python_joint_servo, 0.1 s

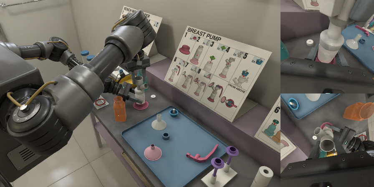R joints 105 -5 -116 64 -72 25 95, 601 -30 162, 0 0 -100, -90 44 0, 42. L joints 74 22 -120 90 16 -15 -100, 605 -35 50, 50 -78 -38, -84 -54 0, 51. Torso joints 771. Base. Camera -8 -644 710, 57 57 -59, 68 -74 -6
right.servo_j([1.836, -0.081, -2.025, 1.109, -1.258, 0.445, 1.650])
right.gripper.move(0.042)
left.servo_j([1.292, 0.376, -2.089, 1.577, 0.285, -0.265, -1.751])
left.gripper.move(0.051)
torso.move(0.771)
base.move(0.000, 0.000, 0.000)

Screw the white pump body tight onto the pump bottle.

right.servo_j([1.835, -0.085, -2.034, 1.101, -1.252, 0.450, 1.743])
right.gripper.move(0.030)
left.servo_j([1.285, 0.375, -2.087, 1.583, 0.294, -0.290, -1.757])
left.gripper.move(0.046)
